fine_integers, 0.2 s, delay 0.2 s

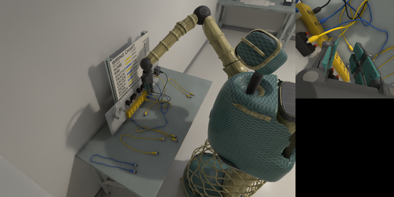R 675 -79 201, -3 -2 -100, -69 72 1, 36. Base. Camera 192 824 1109, 35 -63 -70, -90 -44 -5
67499,-7875,20140,11627,-28815,58,3641,0,0,0

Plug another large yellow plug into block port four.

68120,-4305,12680,19637,-24420,-93,4045,-2,0,0
